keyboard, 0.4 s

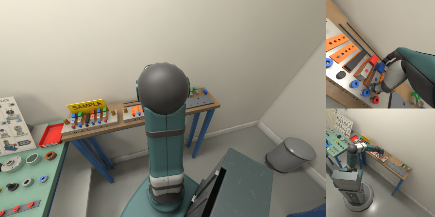R -63 536 612, 11 99 6, -28 -2 96, 42, tips 14 8 124, 16 86 125, 7 45 63. Base. Head -53 44. Camera 600, 0 69 72, 100 0 0

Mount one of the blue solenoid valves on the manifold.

> r17 x15
